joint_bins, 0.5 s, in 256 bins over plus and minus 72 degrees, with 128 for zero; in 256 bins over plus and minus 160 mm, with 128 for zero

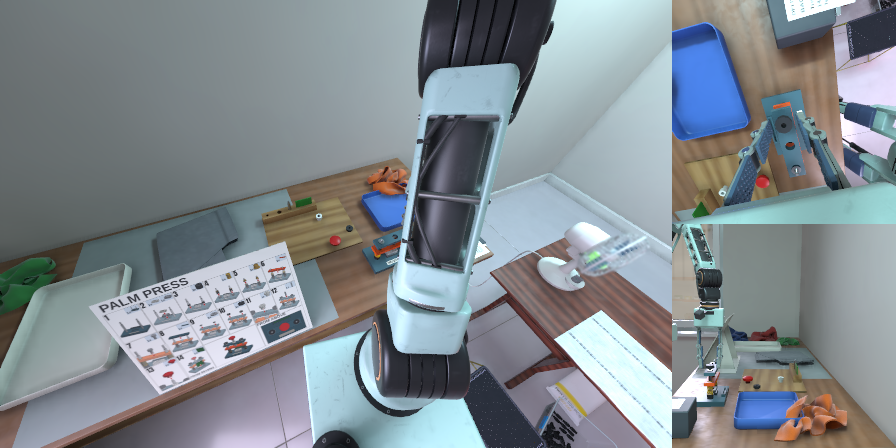R joints 14 28 -21 116 16 39 32, 398 -225 151, -1 0 -100, -98 -22 1, 44. Torso joints 406. Base. Camera -6 119 736, 62 -13 -78, -21 -98 0

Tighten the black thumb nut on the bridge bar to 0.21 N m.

137 127 138 127 121 128 92 82 128 128 128 128
